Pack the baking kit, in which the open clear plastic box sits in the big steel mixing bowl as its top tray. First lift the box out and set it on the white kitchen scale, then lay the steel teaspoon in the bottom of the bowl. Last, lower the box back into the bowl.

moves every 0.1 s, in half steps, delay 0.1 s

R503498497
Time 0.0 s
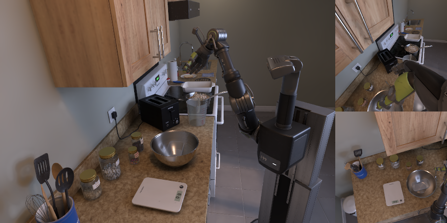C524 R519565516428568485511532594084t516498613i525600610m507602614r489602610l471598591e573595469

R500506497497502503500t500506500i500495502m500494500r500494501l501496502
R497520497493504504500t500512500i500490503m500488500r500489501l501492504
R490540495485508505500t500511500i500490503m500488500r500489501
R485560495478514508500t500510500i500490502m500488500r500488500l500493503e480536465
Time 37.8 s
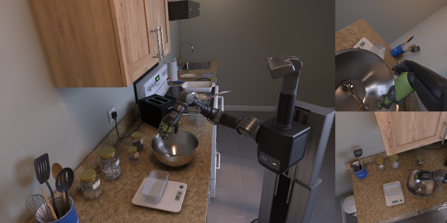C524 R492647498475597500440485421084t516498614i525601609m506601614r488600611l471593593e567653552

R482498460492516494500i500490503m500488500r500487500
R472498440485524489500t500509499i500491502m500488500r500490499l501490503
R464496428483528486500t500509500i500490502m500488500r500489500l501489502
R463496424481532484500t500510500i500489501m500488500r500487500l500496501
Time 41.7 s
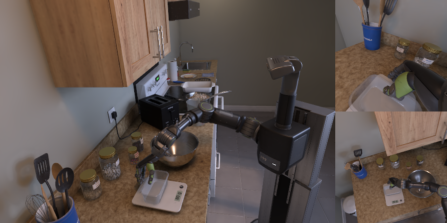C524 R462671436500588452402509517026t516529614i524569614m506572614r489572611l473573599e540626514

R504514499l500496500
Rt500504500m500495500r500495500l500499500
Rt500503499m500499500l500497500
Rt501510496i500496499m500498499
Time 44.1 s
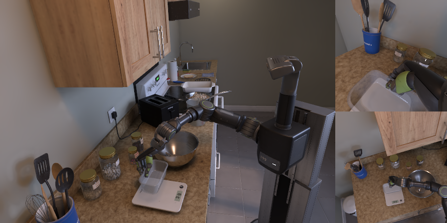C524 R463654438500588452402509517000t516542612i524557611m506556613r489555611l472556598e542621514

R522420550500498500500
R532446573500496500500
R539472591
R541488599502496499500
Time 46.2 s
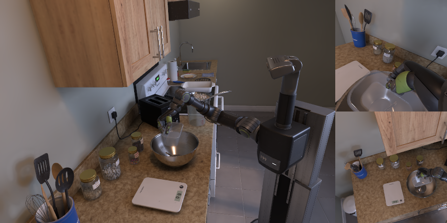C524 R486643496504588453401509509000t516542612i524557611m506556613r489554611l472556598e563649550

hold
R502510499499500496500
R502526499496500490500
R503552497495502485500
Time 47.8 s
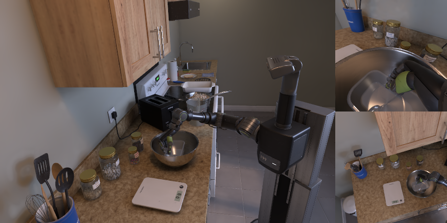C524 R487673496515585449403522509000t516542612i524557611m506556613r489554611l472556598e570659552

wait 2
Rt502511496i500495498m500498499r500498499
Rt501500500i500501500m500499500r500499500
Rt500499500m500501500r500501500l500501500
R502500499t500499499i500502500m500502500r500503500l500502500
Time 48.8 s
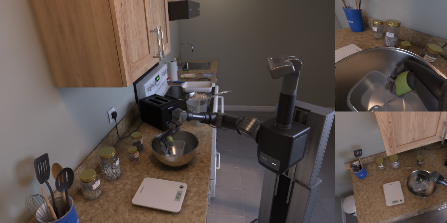C524 R487674496515585449403522509006t516538612i524560612m507560613r489557611l472560599e570659552

Rt500496501i501505501m500506501r500507500
Rr500505500l500505500
R502492499t500496501i501505500m500506500r500507500l500508500
R502480499t500496500l500508500
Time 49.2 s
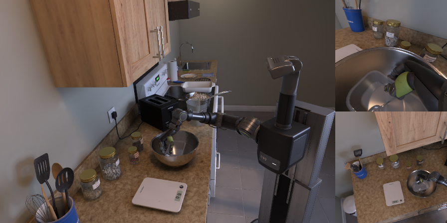C524 R487674496515585449403522509017t516533613i524567613m507566614r489565611l473564599e570659552

R502460499t500495500i500505500m500505500r500505500l500507500
R500440497t500491500i500510500m500508500r500509500l500509499
R503422497503502503500l500507499
R509412498505502503500l500506499
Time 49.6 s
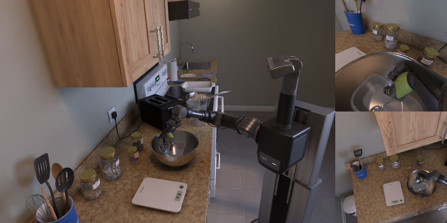C524 R487664496514585449403522509031t516526613i525571614m507575614r489575611l472575599e567654552

R519412497511502509500t500498500i500505500r499501500
R531420497517504514500t500494500i500509500m500506500r499505500l500506499
R539430496523508520500t500489500i500514499m500511500r500510500l500508498
R541442496525508523500t500484500i501518498m500515500r500516500l499511496
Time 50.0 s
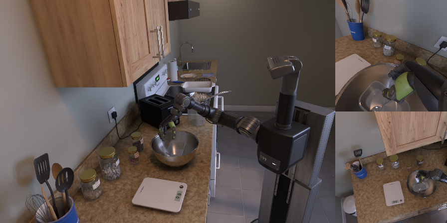C524 R490649496508589455402515512039t516522613i524576614m507579614r488579611l472580598e565650551

R544452496525508523500t500482500i501518496m500517500r500517500l499513495
R544458496527508522500t500484500i500514496m500515500r500514499l499509496
R541460496527508522500
R542460493527508522500i500506498r500503499l499506497
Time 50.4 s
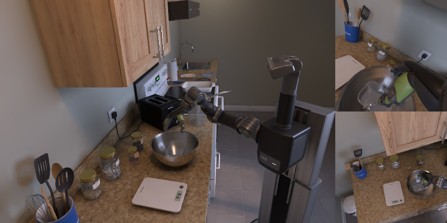C524 R499638496488596475402493520081t516501613i525595611m507600614r489600611l471593593e564648551

R543460495527506522500l500504498
R541462496525506520500
R536468495521506519500
R527476495515504514500
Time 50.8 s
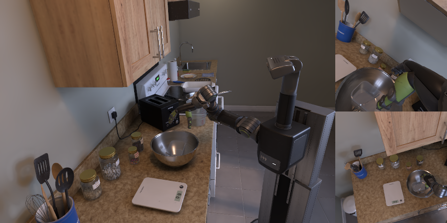C524 R506631496474596491405476522084t516498613i525598611m507602614r489602610l471597591e563645550

R516486497509502508500
R506494498
hold
hold
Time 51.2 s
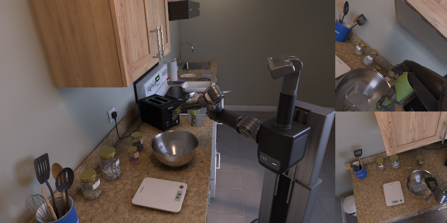C524 R510627496467594499408468522084t516498613i525598610m507602614r489602610l471597591e562643550

hold
hold
hold
R500498497
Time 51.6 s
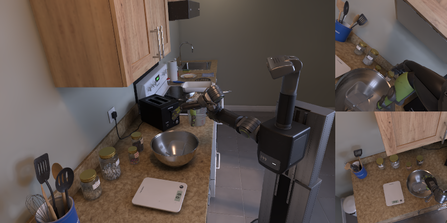C524 R510627496467594499408468522084t516498613i525598610m507602614r489602610l471597591e562643550

hold
hold
hold
hold
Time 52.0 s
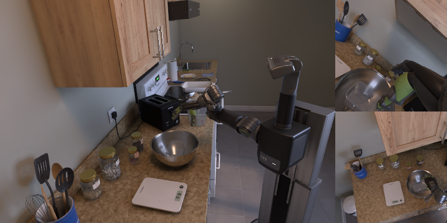C524 R510627496467594499408468522084t516498613i525598610m507602614r489602610l471597591e562643550

done
